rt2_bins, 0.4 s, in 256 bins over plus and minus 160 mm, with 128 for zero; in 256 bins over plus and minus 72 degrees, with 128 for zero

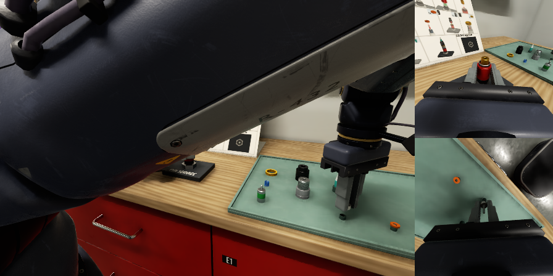R 446 -499 47, 0 0 -100, -71 71 0, 15. L 542 -99 61, 73 -68 -9, -68 -73 0, 29. Base. Camera 16 -403 288, 87 40 -29, 41 -91 -3

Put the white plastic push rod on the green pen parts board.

0 128 128 119 128 128 128 225 128 128 128 128 128 128 255 128 128 128
